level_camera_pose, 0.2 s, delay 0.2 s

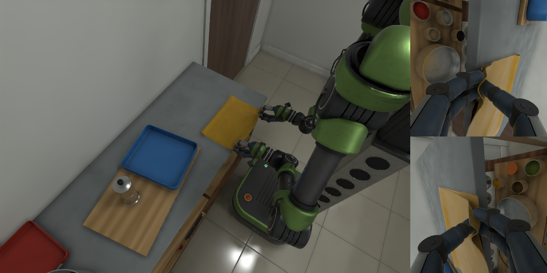R 327 962 731, -66 62 43, 52 79 -34, 0, tips 0 -6 145, 12 1 146, -12 3 147. L 187 960 526, -66 62 43, -52 -79 34, 0, tips 0 6 145, 12 -2 147, -12 -2 147. Base. Camera 978, 3 85 52, 100 -4 0
R582741433434562543552579466000t500500500i500500500m500500500 L547740382434562543448421534000t500500500i500500500m500500500 B500500500

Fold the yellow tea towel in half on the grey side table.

R580736434434562543552579466000t500527483i500479487m500477487 L545735383t500473483i500522487m500523487
